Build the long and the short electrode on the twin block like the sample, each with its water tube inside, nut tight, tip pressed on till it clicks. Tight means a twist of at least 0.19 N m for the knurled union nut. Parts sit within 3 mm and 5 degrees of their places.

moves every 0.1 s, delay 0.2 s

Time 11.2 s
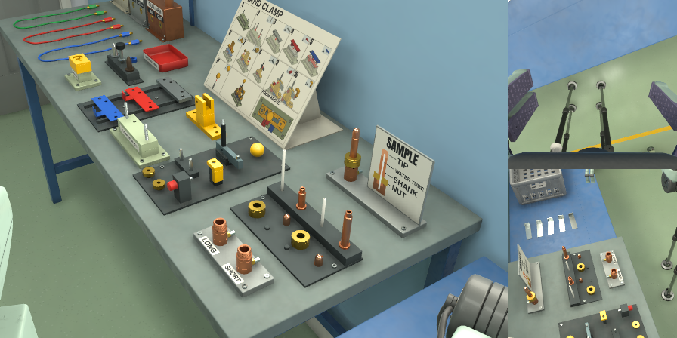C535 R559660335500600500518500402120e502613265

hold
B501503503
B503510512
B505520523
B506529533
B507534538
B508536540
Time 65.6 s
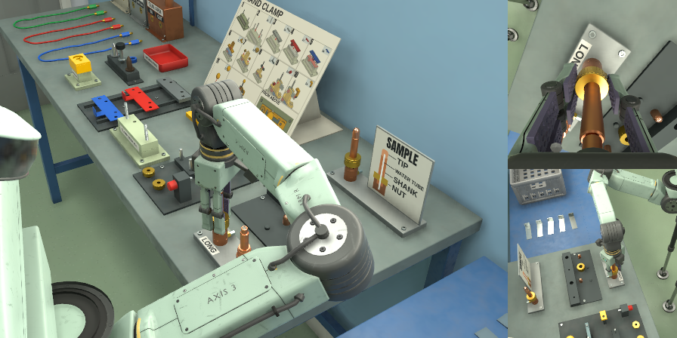C535 R489674461500600500542500591034e529621380

R500500500500462500500e505516505
R500500500500451500500
R500500500500444500500
R500500500500441500500
R500500500500442500500e502507502
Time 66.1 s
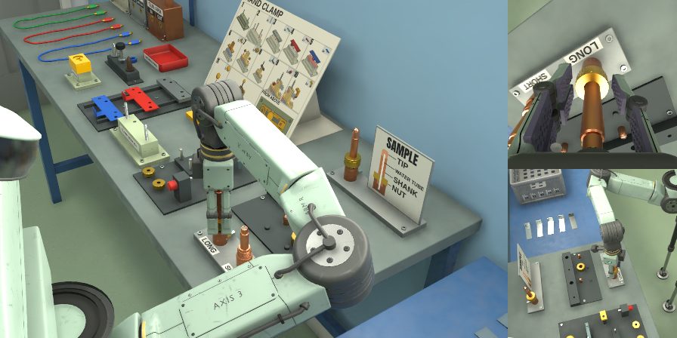C535 R489673461500600500475500597045e531628382

R500501500500442500500
R499500500500442500500e500498499
R499500500500441500500e499497500
R500500500501441500500e500500499
R500500500500441500500e500499499
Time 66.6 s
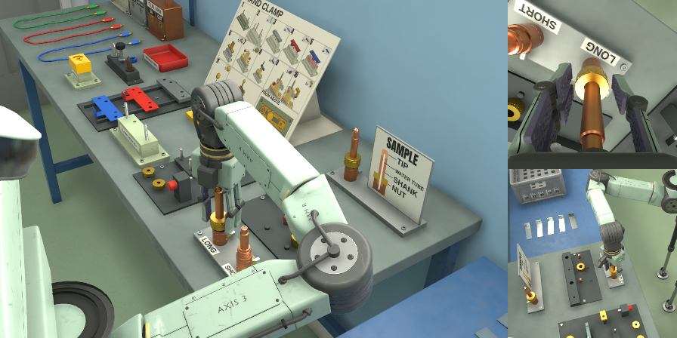C535 R489674461500600500407500538045e532631383

R501500500500441500500
R500500500500442500500e500497498
R500501500500440500500
R500500499500440500500e501502500
R500500500500441500500e500500500
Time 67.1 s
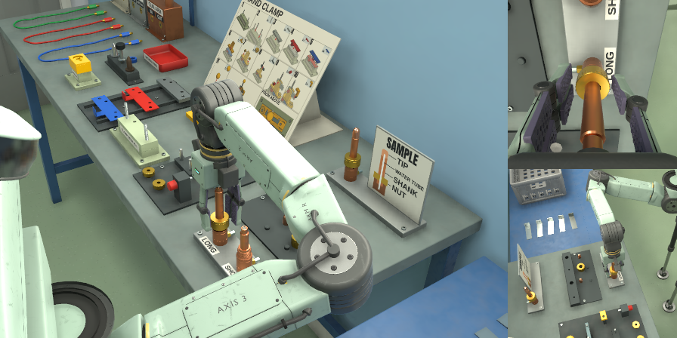C535 R489674461500600500421500439045e532631383

R500500500500441500500
R500500500500442500500e499497499
R500500500500440500500
R501499500500441500500e500496497
R500500500500441500500e500498499
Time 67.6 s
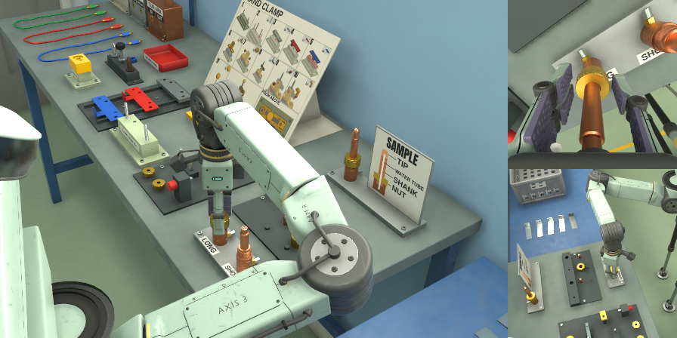C535 R489674461500600500524500403045e532631383

R500500500500442500500e500500500
R499500500500449500500e500499499
R500500500500460500500e499497499
R501500500500476500500
hold
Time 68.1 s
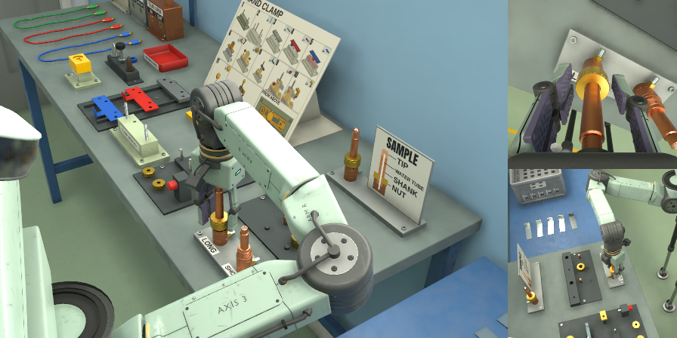C535 R489673461500600500592500460045e532630383

hold
hold
R499500500500504500460
R500500500500510500460
R500500500500524500460
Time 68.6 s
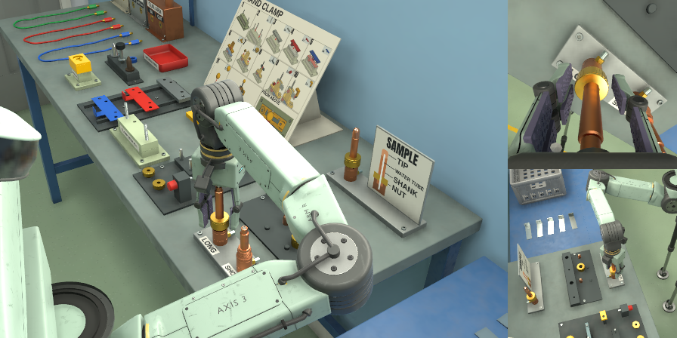C535 R489674461500600500595500467045e532631383

R500500500500538500460
R500500500500550500465
R500500500500556500500
R500500500500558500500e496486496
R500500500500559500500e498493498
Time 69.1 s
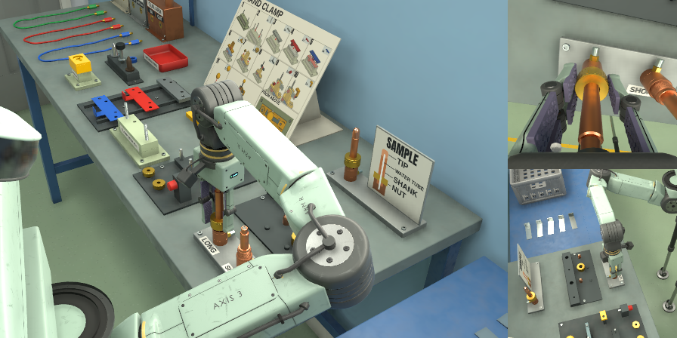C535 R489674461500600500560500420034e531626381

R500500500500559500500e500500501
R500500500500558500500e500501501
R500500501500559500500e498496500
R500500501500559500500e499498501
R500500501500558500500e499498501
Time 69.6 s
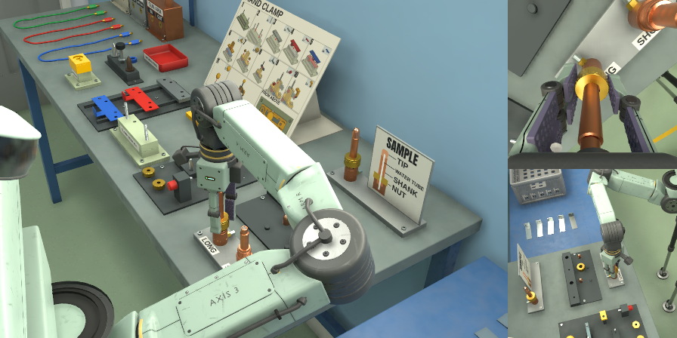C535 R489674460500600500451500413034e529622380

R500500501500559500500e501502500
R500500501500560500500e499499501
R500500501500560500500e501503501
R500500501500560500500e500499500
R501500501500558500500e501502501
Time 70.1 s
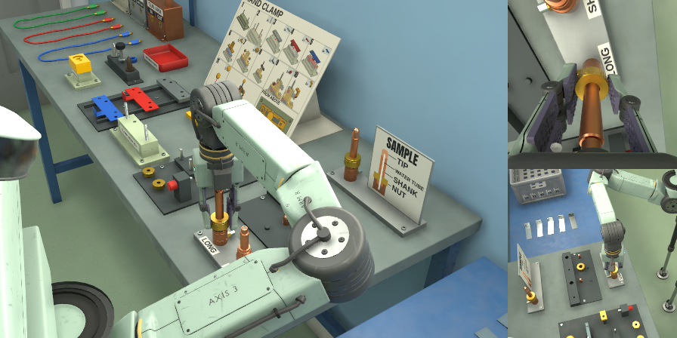C535 R489674460500600500400500498034e529622380

R501500501500558500500e500500500
R501500501500559500500e501503501
R501500501500560500500e499499500
R501500501500558500500e501502500
R501500500500560500500e499496497
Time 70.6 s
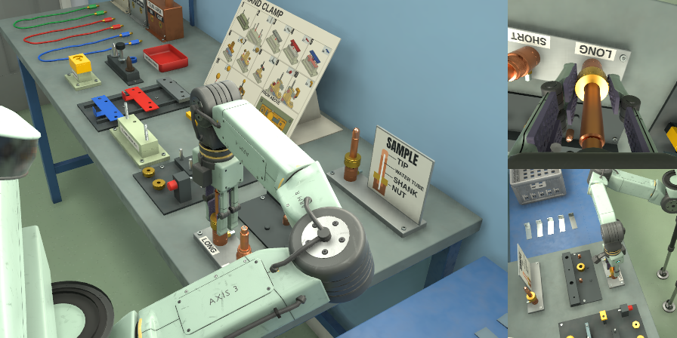C535 R489674461500600500438500579034e530622381

R501500500500557500500e500500500
R501500500500551500500e500500500
R501500500500541500500
R501500500500524500500
hold
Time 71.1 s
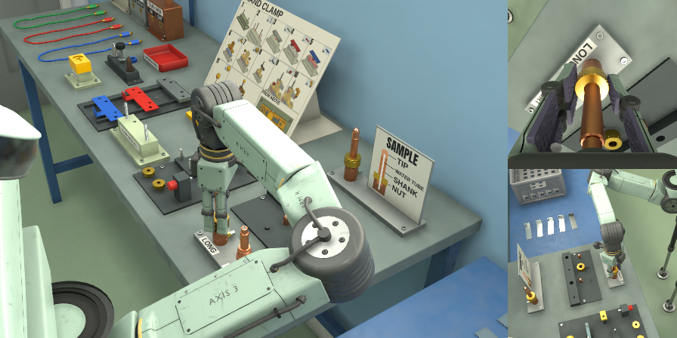C535 R489674461500600500531500595034e529622380

hold
hold
R501500500500496500515
R501500500500490500511
R501500500500478499500
R500500500500465500500
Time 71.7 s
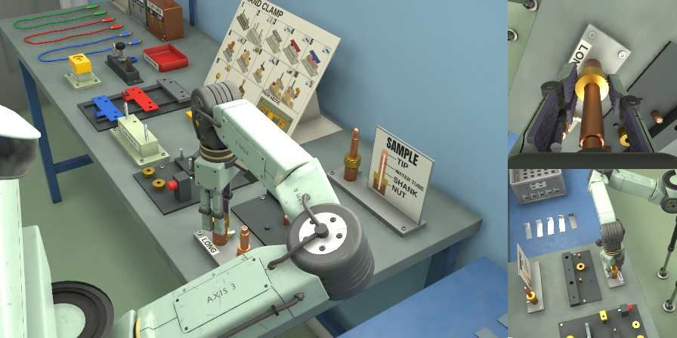C535 R489674461500600500541500591035e529621380

R499500500500453500500e505518506
R499500500500446500500
R500500500500443500500
R500500500500443500500
R500500500500442500500e501505502
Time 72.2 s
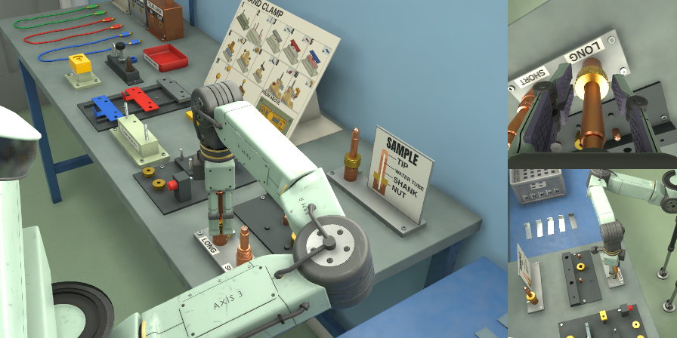C535 R489674461500600500468500595045e531629382

R500500500500442500500
R500500500500443499500e499496499
R500501500500442500500
R500500499500441500500e499496499
R499500500500442500500e500498499
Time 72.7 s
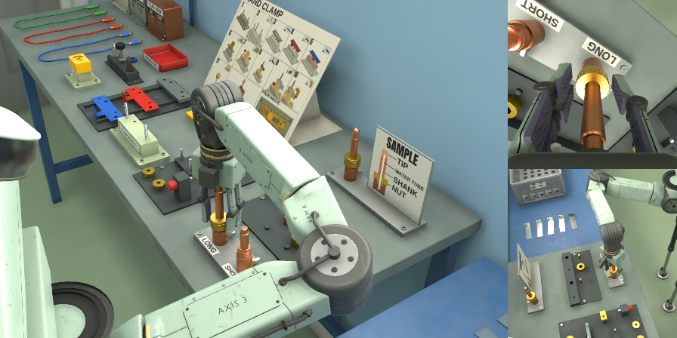C535 R489674461500600500403500523045e532631383

R500499500500442500500
R500500500500442500500e500500500
R501501500500441500500
R500500499500442500500e499497500
R499500500500441500500e500498499
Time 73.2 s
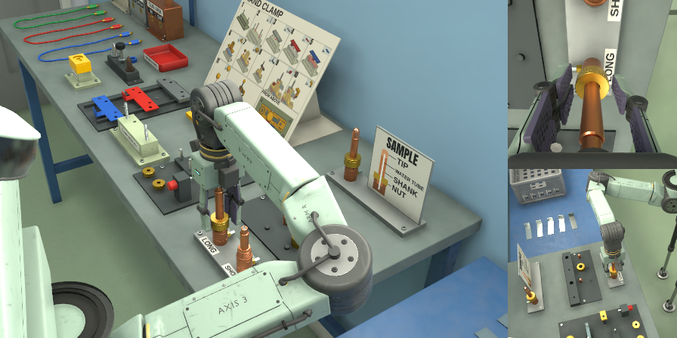C535 R489674461500600500430500428045e532631383

R500499500500442500500e500499499
R500500500500442500500e500498498
R501500500500442500500
R500500500500442500500e500497498
R500500500500441500500e500500500
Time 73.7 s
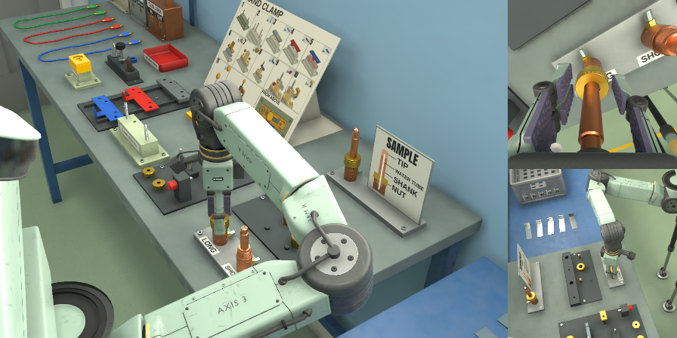C535 R489674461500600500525500403045e532631383

R500500500500443500500e500502501
R500500500500444500500e500500500
R500500501500451500500
R500500500500462500500
R500501500500478500500
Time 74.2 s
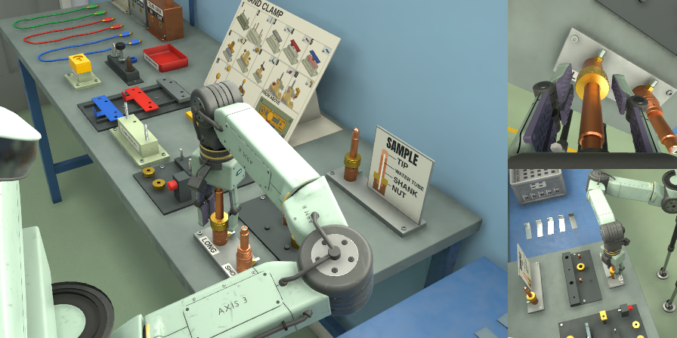C535 R489674461500600500592500462045e532631383

hold
R500499500500499500500
hold
R500500500
R500501500500501500460
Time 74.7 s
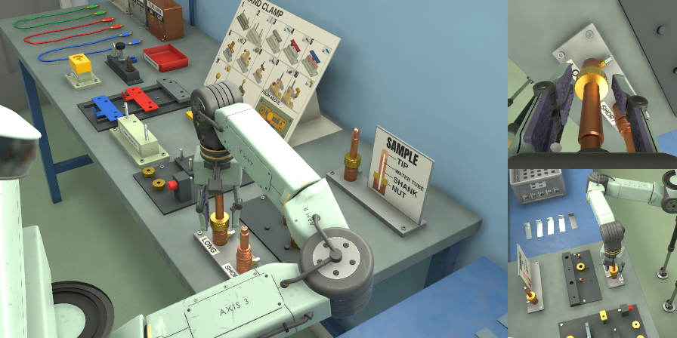C535 R489674461500600500600500497045e532633384

R500500500500504500460
R500500500500509500460
R500500500500522500460
R500500500500535500500
R500500500500547500500e495481495
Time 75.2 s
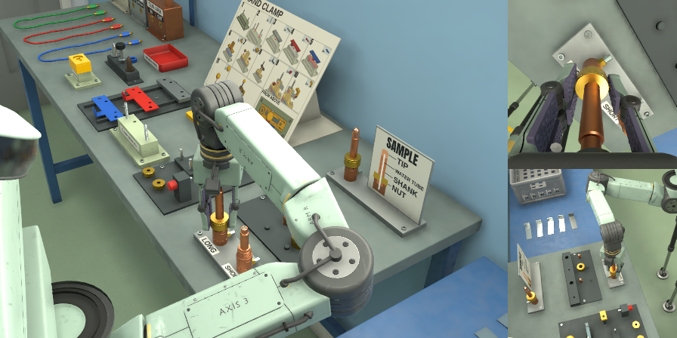C535 R489674461500600500598500482034e532632383

R500500500500555500500
R500500500500558500500
R500500500500559500500
R500500500500558500500e498494499
R500500500500557500500e500500501
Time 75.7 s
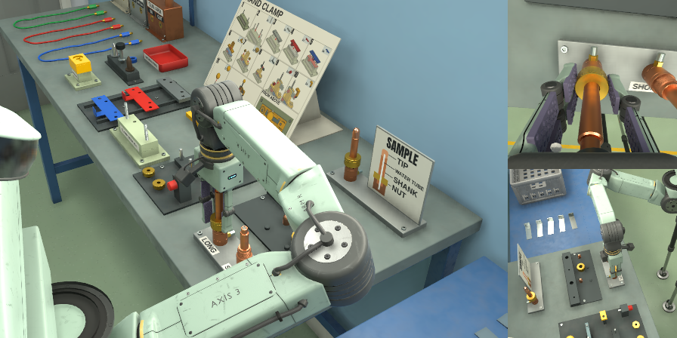C535 R489674461500600500543500410034e529622380

R500500500500558500500e501504502
R500500500500558500500e499499501
R500500501500559500500e500502502
R500500501500558500500
R500500501500559500500e500500501
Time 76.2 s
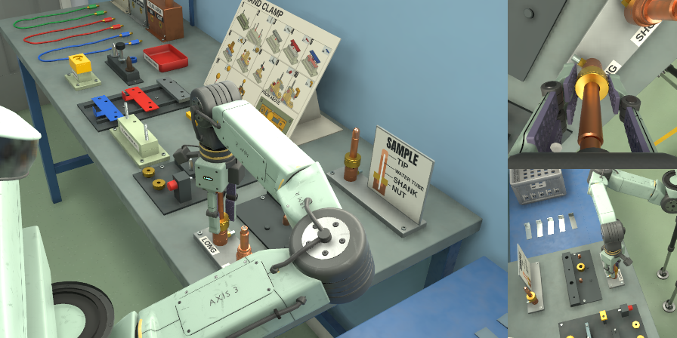C535 R489674461500600500455500411034e530622380

R500500500500560500500e499498500
R500500500500559500500e502505501
R500500500500558500500e500499500
R501500501500559500500e501503501
R501500501500559500500e499498499
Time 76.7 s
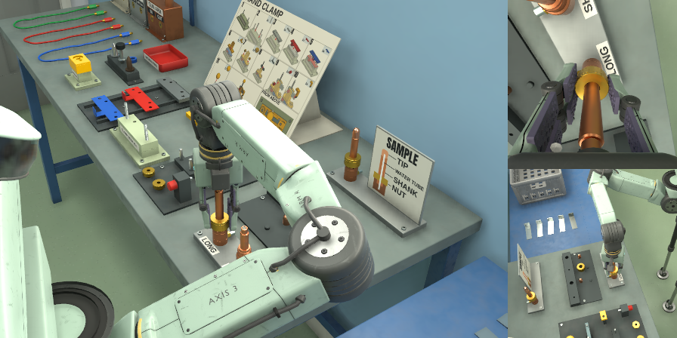C535 R489674461500600500400500504034e529622381

R501500500500559500500e501503500
R501500500500558500500e500499499
R501500500500558500500e502504501
R501500500500558500500e500499499
R501500500500551500500e498495498
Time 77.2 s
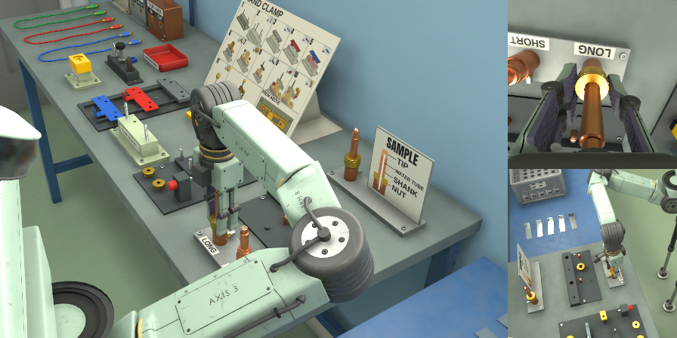C535 R489674461500600500453500588034e530623381

R501500500500542500500e500501500
R500500500500534500500e501504502
R500500500500524500500
R500500500500513500500
R500500500500506500500
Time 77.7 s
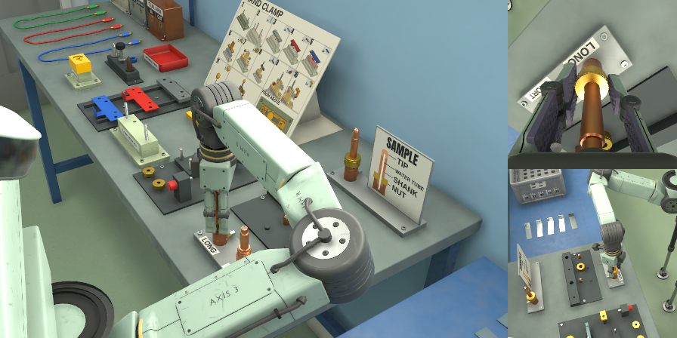C535 R489674461500600500519500598035e530623380

hold
hold
R500500500500500500518
hold
hold
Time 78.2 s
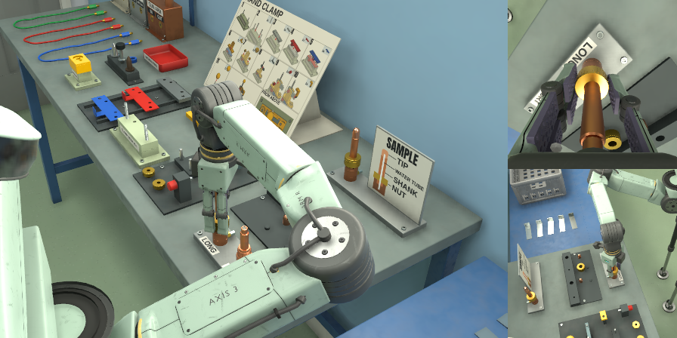C535 R489674461500600500523500597035e529622380

hold
hold
hold
R500499500
R500490500
R500479500
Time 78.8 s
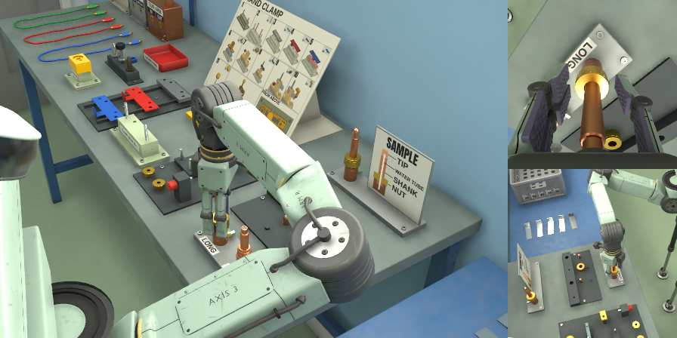C535 R489674461500600500524500597052e529622380

R500464500
R500455500
R500454500
R501462500e492486504
R509475500499496500500e497496502
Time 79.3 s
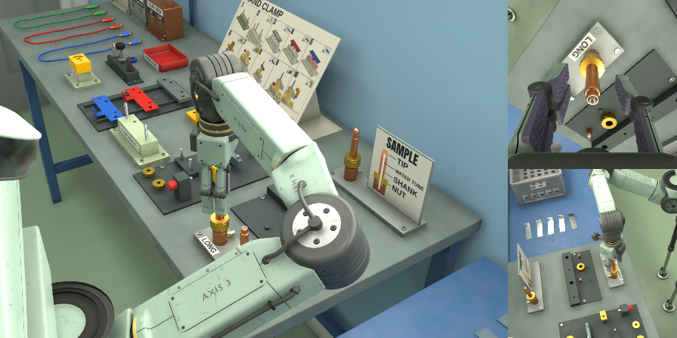C535 R489656461500600501524500597052e526614380

R519490501499490500500
R533508501500483500500
R542521501500477500500
R547529500500474500500
R547531500500474499500
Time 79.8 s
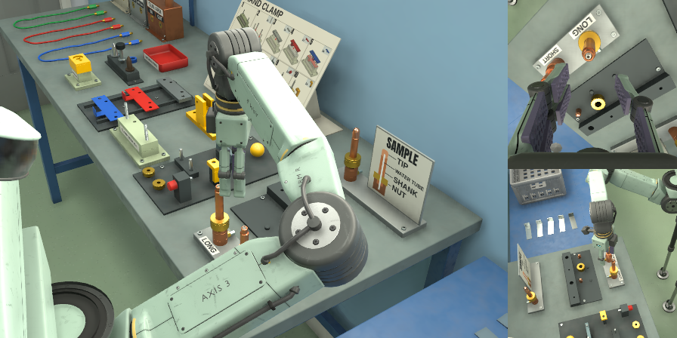C535 R501653461499600500501500600052e528618379

R547533500500473499500
R544534500500473500500e508517489
R537532500501474500500e506512490
R529530500501475499500
R517524500501480499500
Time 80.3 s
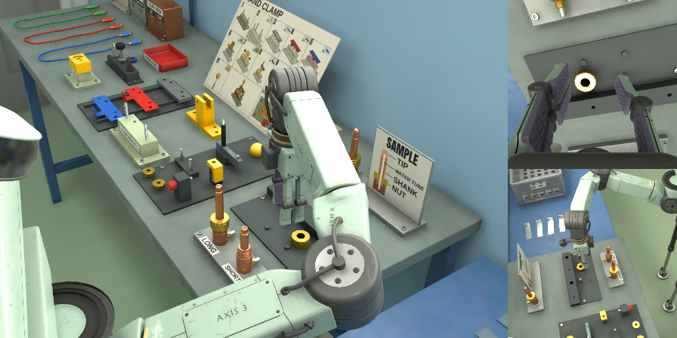C535 R522668461499600499460500592052e533628375

R508518501500487499500
R503509500500494499500
R500503500500498500500
hold
hold
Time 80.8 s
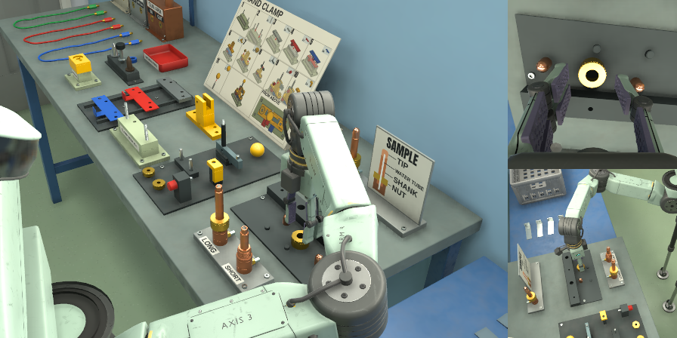C535 R529678461500600500438500579052e535634373

R500506500
R500513500
R500516500
R500515500
R500511500
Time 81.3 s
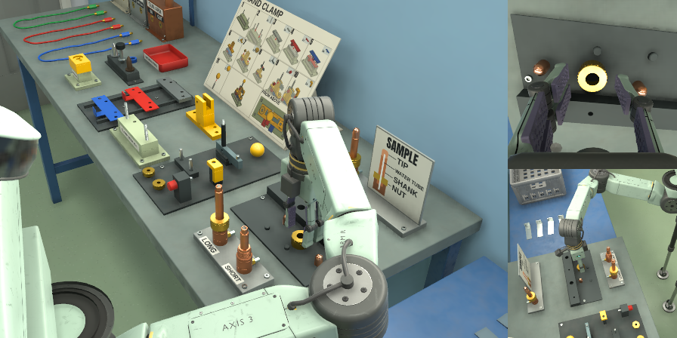C535 R529682462500600500438500578052e536636373

R500508500
R500505500
R500502500
hold
hold
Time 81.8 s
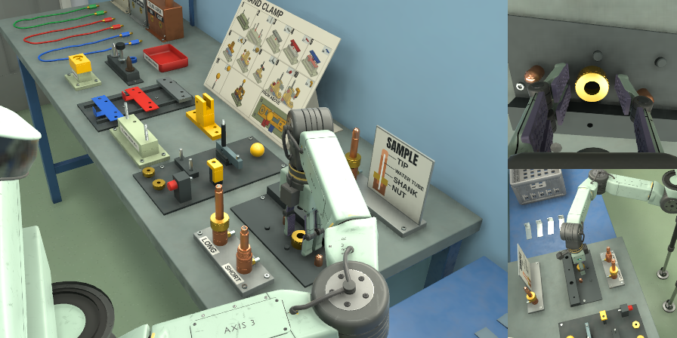C535 R529686461500600500438500578052e536638373

R500500500500500500460
R500500500500500500460
R500500500500500500460
R500500500500500500460
R500500500500500500460
hold
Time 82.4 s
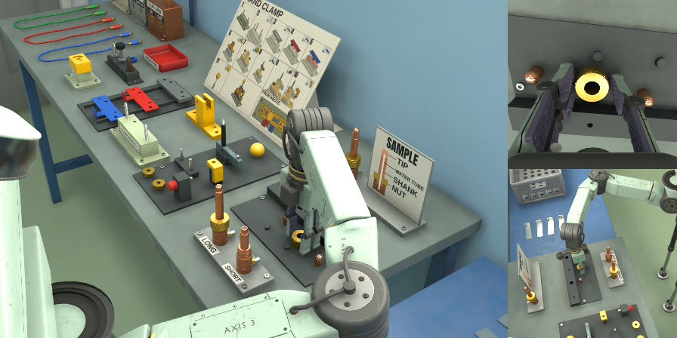C535 R529686461500600500438500578035e536638373

hold
hold
R500495500
R500486500500499500500
R499477500500494500500
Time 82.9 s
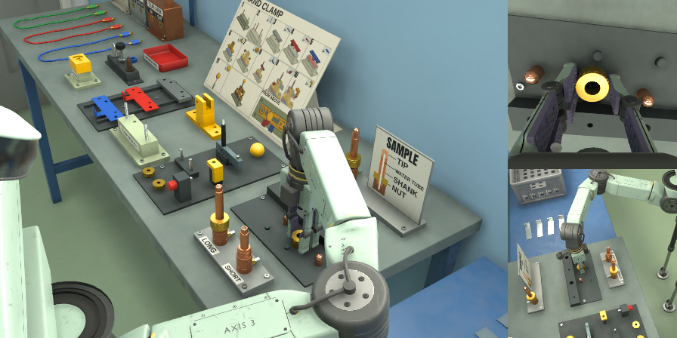C535 R529685461500600500438500578034e536638373

R497471498500486500500
R494468496500473500500e495480498
R490467493500459500500e494477496
R485469490500450500500e496485495
R481472486500445500500e499494494
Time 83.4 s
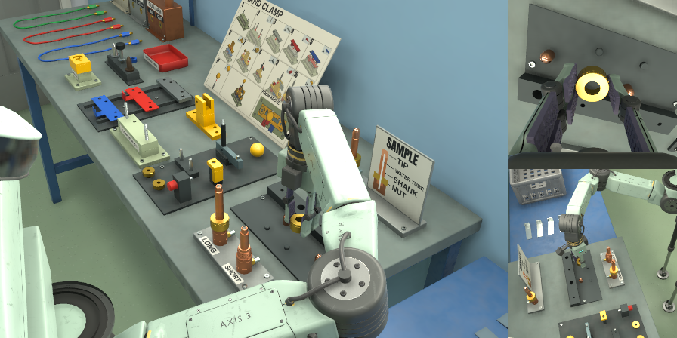C535 R527673460500600500419500559034e535632373

R478477483500444500500e498489490
R475481482499443500500e498490489
R473484481499443500500e498492489
R473486481499442501500e499494489
R474488482499443501500e498493490
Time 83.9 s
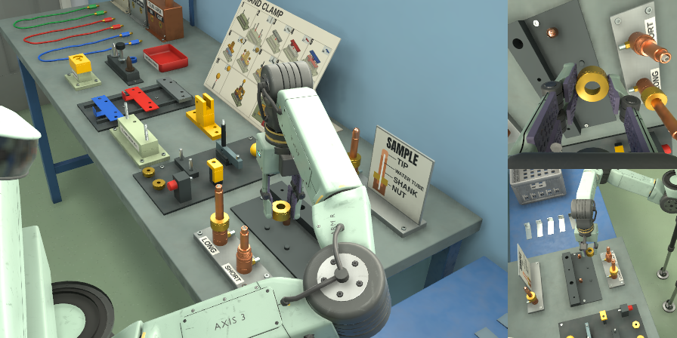C535 R515659451501600500410501456034e533625367

R476490483500443501500e498494491
R480493486500445500500e500499494
R484495488500449500500e499497495
R488499491499458500500e501502498
R492502494499471500500e502505500
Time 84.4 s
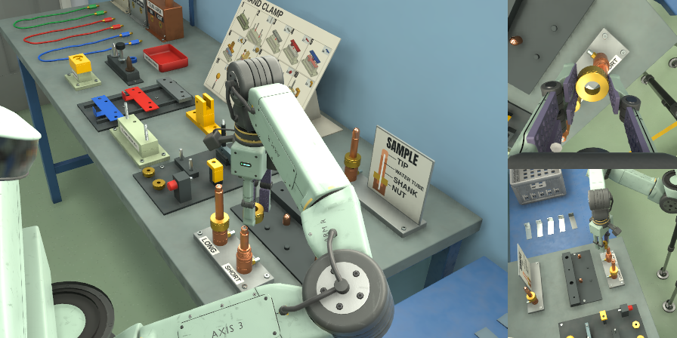C535 R504655444501600501477501403034e533623363

R495503498499483501500
hold
R500500500
hold
hold
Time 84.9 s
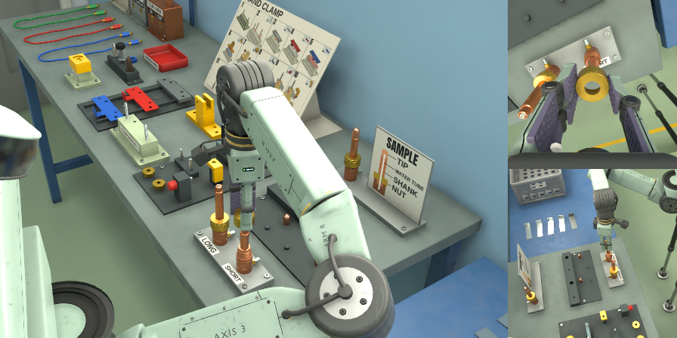C535 R501656442500600499515500401034e533625363

R500500500
R500501500
R500509500e499496494
R500518500e497492490
R500521500e499497491
R500519500501500500500
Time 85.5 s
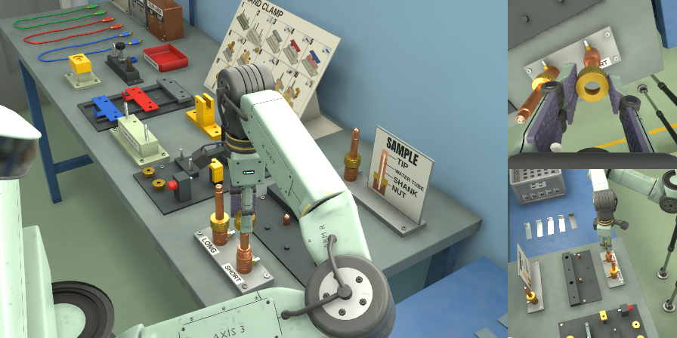C535 R501659442500600499514499401034e533623361

R500517500
R499517500
R500516500
R500515500
R500512500
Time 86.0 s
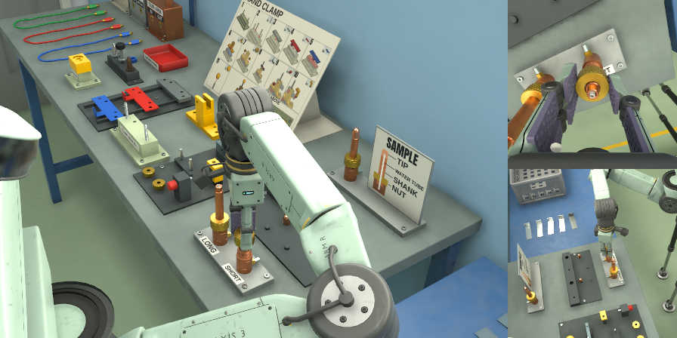C535 R501669442500600500514500401034e534626360

R500510500
R500506500
hold
hold
R500501500500515500500
R500501500500531500500
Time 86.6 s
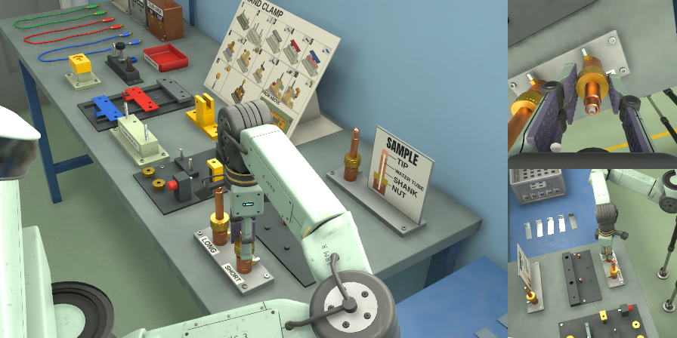C535 R501673442500600500514500401034e535628359

R500501500500545500500
R500501500500554500500e495486496
R500501500500558500500e497492497
R500501500500560500500e499497499
R500501500500558500500e499498499
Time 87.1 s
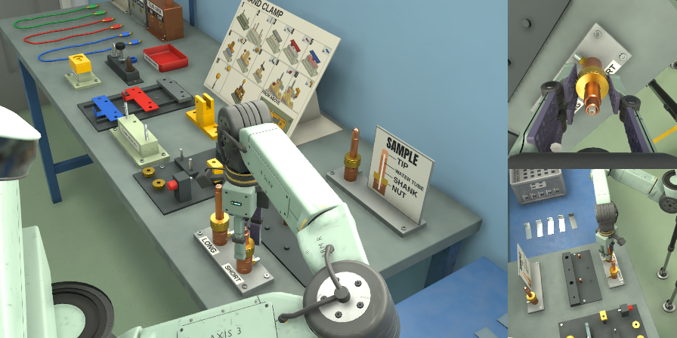C535 R501673442500600500459500409034e533623358

R500501500500559500500e501503501
R500501500500560500500e499498499
R500501500500560500500e500500500
R500501500500559500500e499498500
R500501500500558500500e501502501
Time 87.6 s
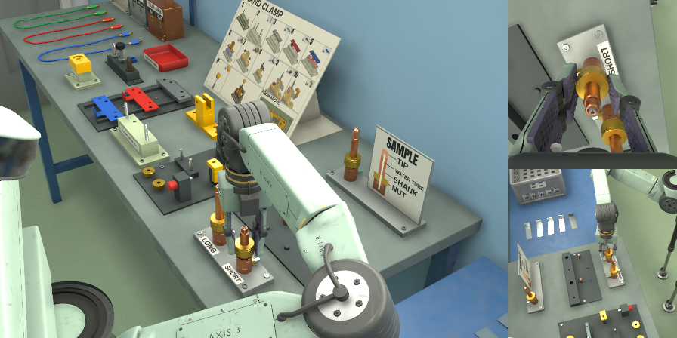C535 R501673442500600500400500502034e532621357

R500501500500560500500e501503501
R500501500500559500500e500501500
R500501500500559500500e500500500
R500501500500558500500e499497499
R500501500500560500500e501502501
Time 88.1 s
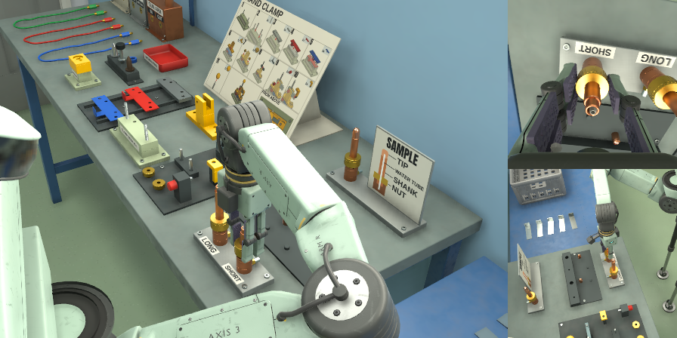C535 R501673442500600500450500586034e532622357

R500501500500557500500e499498499
R500501500500551500500e500500500
R500501500500538500500e501503501
R500501500500522500500
R500501500500508500500
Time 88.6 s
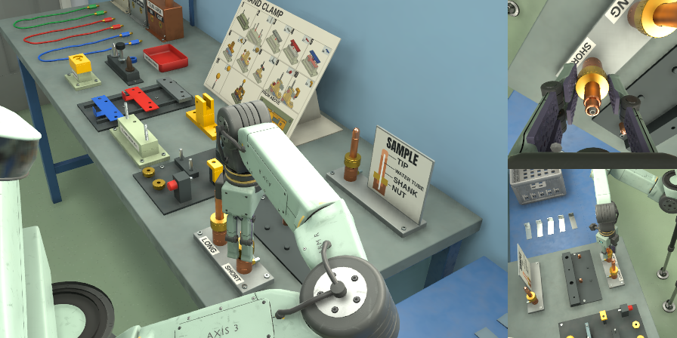C535 R501673442500600500543500590034e532622358

hold
hold
R500500500500500500500
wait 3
R500501500500496500515
R500501500500490500511
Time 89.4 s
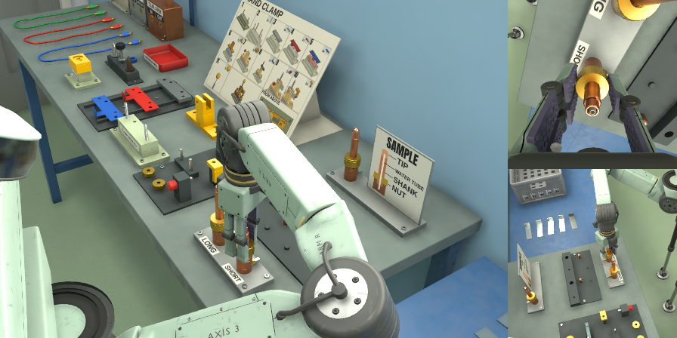C535 R501673442500600500554500584034e532621357

R500501500500477500500
R500501500500463500500
R500501500500451500500e508523506
R500500500500445500500
R500500500500442500500e503509503
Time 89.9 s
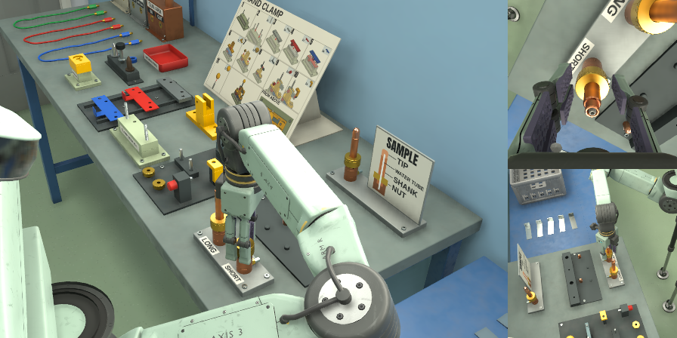C535 R501673442500600500518500598045e534628359

R500500500500441500500e501502500
R500500499500442500500e499497499
R500500500500441500500e500501501
R500500500500441500500e499498500
R500500500500441500500e501503501
